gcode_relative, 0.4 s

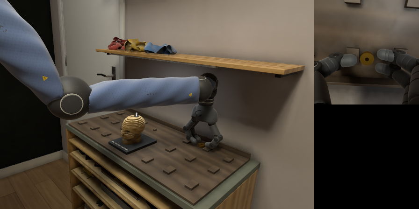R 819 -652 25, 2 0 -100, 26 97 0, 36, tips 0 -30 158, 15 29 160, -15 28 160. Base. Camera -22 -901 441, 84 47 -28, 50 -87 4

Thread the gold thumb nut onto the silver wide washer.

G91 G1 X-0.1 Y-0.3 Z-1.9 A0.0 B0.0 C0.0 S23.4
M100 (thumb) 0.0 6.9 0.0
M100 (index) 0.0 -6.6 0.1
M100 (middle) 0.0 -6.9 0.1
